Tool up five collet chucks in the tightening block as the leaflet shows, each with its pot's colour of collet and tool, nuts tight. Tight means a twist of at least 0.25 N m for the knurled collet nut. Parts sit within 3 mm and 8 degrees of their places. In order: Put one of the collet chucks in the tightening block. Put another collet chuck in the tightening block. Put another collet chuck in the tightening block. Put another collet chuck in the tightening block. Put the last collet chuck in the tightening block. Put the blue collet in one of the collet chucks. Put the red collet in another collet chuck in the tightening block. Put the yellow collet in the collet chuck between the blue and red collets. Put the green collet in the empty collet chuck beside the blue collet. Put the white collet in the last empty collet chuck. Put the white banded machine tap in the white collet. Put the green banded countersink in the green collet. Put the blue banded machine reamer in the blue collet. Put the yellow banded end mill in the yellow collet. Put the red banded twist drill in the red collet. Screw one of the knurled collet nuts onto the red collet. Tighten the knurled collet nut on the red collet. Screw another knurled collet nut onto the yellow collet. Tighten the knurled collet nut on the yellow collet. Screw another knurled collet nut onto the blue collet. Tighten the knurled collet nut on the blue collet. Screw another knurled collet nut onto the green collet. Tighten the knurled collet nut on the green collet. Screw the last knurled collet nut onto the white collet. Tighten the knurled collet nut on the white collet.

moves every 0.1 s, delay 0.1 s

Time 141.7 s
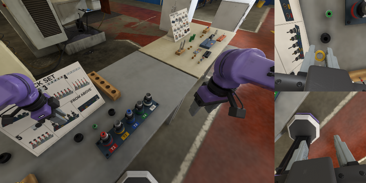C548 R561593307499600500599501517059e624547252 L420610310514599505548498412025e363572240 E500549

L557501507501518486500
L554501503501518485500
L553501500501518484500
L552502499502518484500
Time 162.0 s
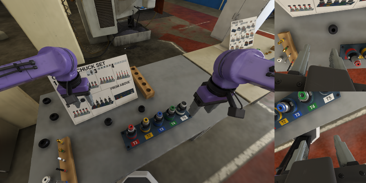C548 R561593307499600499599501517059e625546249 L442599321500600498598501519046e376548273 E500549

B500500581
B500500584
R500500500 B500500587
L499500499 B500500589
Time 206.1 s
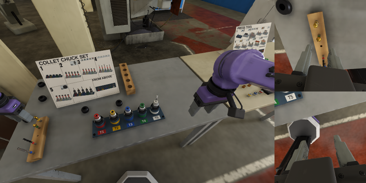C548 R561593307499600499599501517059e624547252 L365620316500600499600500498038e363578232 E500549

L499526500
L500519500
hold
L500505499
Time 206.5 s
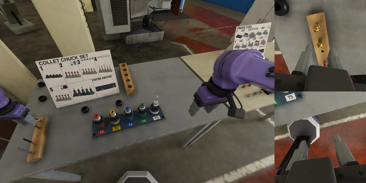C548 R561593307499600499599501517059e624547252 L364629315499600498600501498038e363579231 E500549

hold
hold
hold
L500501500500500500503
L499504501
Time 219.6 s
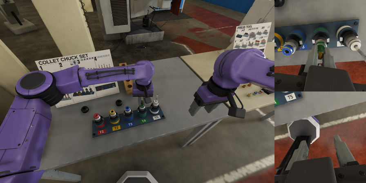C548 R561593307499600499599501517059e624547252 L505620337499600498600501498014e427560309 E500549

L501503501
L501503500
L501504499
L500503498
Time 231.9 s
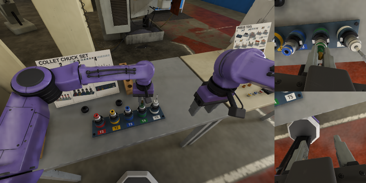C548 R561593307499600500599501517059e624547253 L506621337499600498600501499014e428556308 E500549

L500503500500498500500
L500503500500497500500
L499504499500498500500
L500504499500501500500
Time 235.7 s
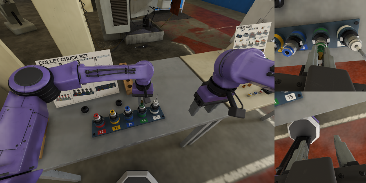C548 R561593307499600499599501517059e624546252 L505621337499600498600501497014e428554307 E500549

hold
L499501500500500500520
hold
hold
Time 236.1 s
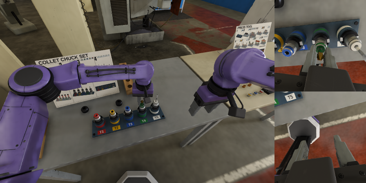C548 R561593307499600499599501517059e624546252 L505621337499600498600501497034e428554307 E500549

L500500500
L500499500
L500496500500499500500
L500491500
L499481500
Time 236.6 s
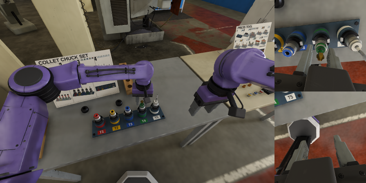C548 R561593307499600499599501517059e624546252 L505621337499600498600501497034e428554307 E500549

L497473499500499500500
L487468497e487484493
L474471493e474486490
L458479490e458491487
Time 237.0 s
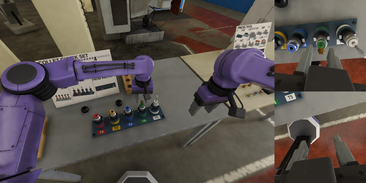C548 R561593307499600499599501517059e624546252 L505615337499600498600501498034e427550306 E500549

L444489486e447495483
L436496484e440499478
L433500482e438503474
L433502482e440506470
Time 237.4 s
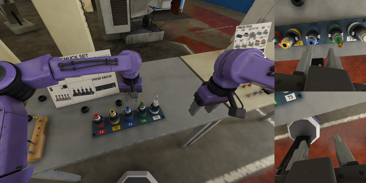C548 R561593307499600499599501517059e624547252 L492609335500600498600500498034e412548302 E500549

L433502483e442508466
L433502483e444510463
L432501484500499501500e447512459
L431500483e449515455
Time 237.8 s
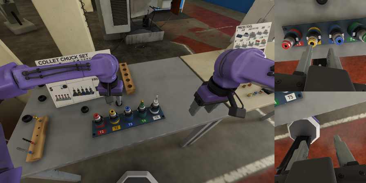C548 R561592307499600499599501517059e624546252 L469609329500600499600500498034e393550292 E500549

L431500483e453518451
L431501483
L431502482
L431503480
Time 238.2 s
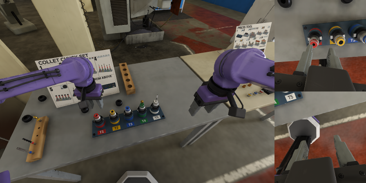C548 R561593307499600499599501517059e624547252 L451609325500600499600500499034e378555278 E500549

L432504477
L433503475
L435503473
L437502471
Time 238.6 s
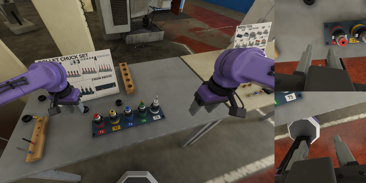C548 R561592307499600499599501517059e624546252 L427609319500600499600500499034e367563260 E500549

L439503468
L440504465e497536439
L442506462499499501504
L444506458
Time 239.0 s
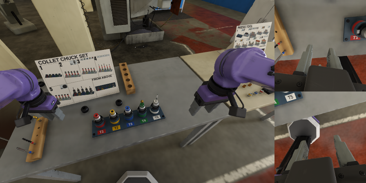C548 R561592307499600499599501517059e624546252 L408610310500600499600500499034e363575241 E500549

L445506455499499501497
L447505453
L449507452e521520441
L453511455e522512445
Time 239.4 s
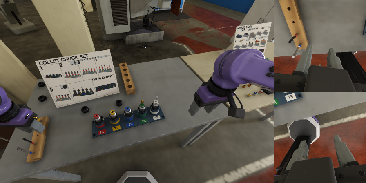C548 R561593307499600499599501517059e624547252 L391612298500600500600500500036e366586221 E500549

L458516460e523510453
L470523471e520515466
L481530482e518520479
L491533491
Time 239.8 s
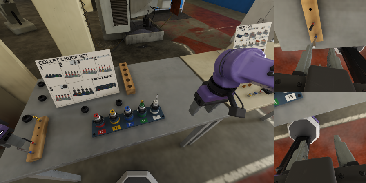C548 R561592307499600500599501517059e624546252 L377616285500600499600500500036e372591206 E500549

L497531497
L499525499e507510495
L500518499e504504496
L500511499e502499497
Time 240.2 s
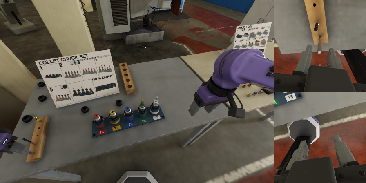C548 R561593307499600499599501517059e624547252 L375626283499600499600501500036e376597203 E500549

hold
hold
hold
hold
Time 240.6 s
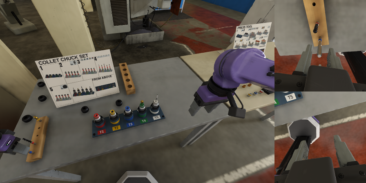C548 R561593307499600499599501517059e624546252 L375628283499600498600501500036e376597202 E500549

L500504501500501500503
L500508503500500500493
L500514504
L499518504500500499488
L499520504
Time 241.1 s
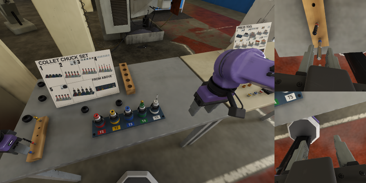C548 R561593307499600499599501517059e624547252 L375630284499600498600501500029e377597202 E500549

L499520503
L500517502500500500500e505512501
L500513501
L501508500
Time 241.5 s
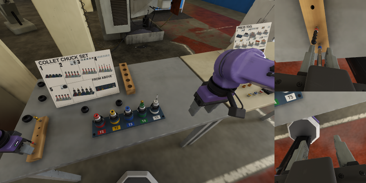C548 R561593307499600499599501517059e624547252 L375636285500600498600500499025e378601202 E500549

hold
hold
hold
hold
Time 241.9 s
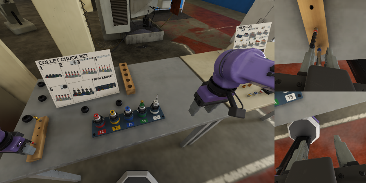C548 R561593307499600499599501517059e624547252 L375638285500600498600500499025e379602202 E500549

L499500500500500500475
hold
hold
L500500500
hold
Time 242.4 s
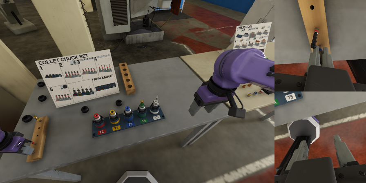C548 R561593307499600499599501517059e624546252 L375638285500600498600500499008e379602202 E500549

hold
L500497499
L500492499
L500485499
L500478500
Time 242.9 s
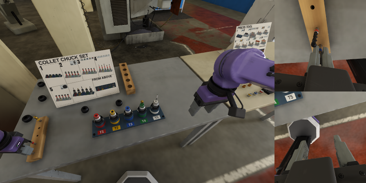C548 R561593307499600499599501517059e624547252 L375638285500600498600500499008e379602202 E500549

L501469500
L502462502e487477506
L506455504e484472510
L512453509e482469515
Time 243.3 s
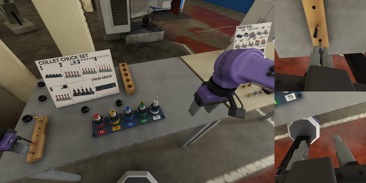C548 R561593307499600499599501517059e624547252 L375628285500600498600500499008e376597203 E500549

L523457518e479467524
L533464527e477468534
L542472534e477470544
L547477537500500500500e478472551
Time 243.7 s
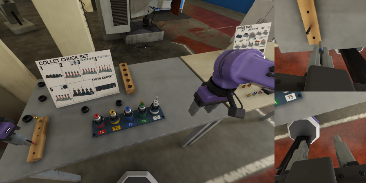C548 R561593307499600500599501517059e624547252 L382615290499600498600501499008e370587209 E500549

L549480539
L551483540
L552484540
L554486538
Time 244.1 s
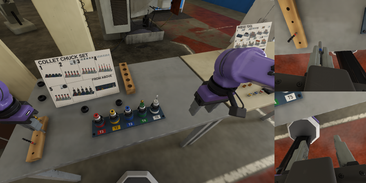C548 R561592307499600499599501517059e624546252 L395609300499600498600501499008e364578226 E500549

L556488535
L558489532
L560491529
L561492526
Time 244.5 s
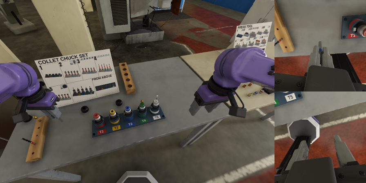C548 R561592307500600500599501517059e624546252 L414604312499600498600501499008e363571246 E500549

L561494524
L562496522
L563498520
L564499518
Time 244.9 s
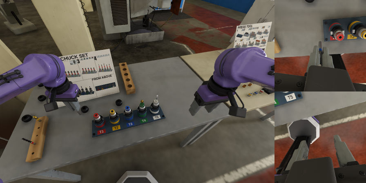C548 R561592307500600499599501517059e624546252 L433602319499600497600501499008e369564265 E500549

L565499516
L566500515e539483550
L564500515e542486548
L562500516e544489544
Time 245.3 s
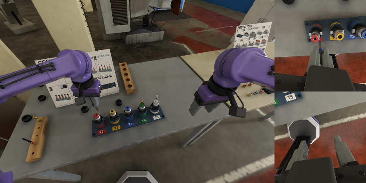C548 R561592307500600499599501517059e624546252 L453602324499600498600501499008e379558281 E500549

L558501515e543491538
L554501514e543493533
L549502513e540495528
L544502512e537497523
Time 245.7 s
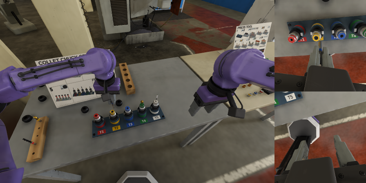C548 R561593307499600499599501517059e624547252 L470603327499600497600501499008e393555294 E500549

L537504510e532499519
L530507509
L519511507
L510515505
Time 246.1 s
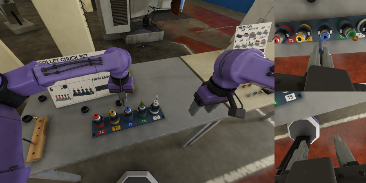C548 R561593307499600499599501517059e624546252 L482604330499600498600501499008e404554300 E500549

L504515502
L501512501
L500508500
L500504500
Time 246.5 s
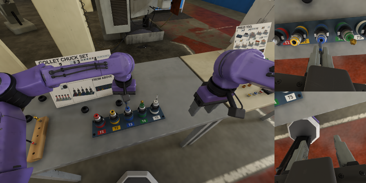C548 R561593307499600499599501517059e624547252 L485609331499600498600501499008e406556302 E500549

hold
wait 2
L501501501
L502501502
hold
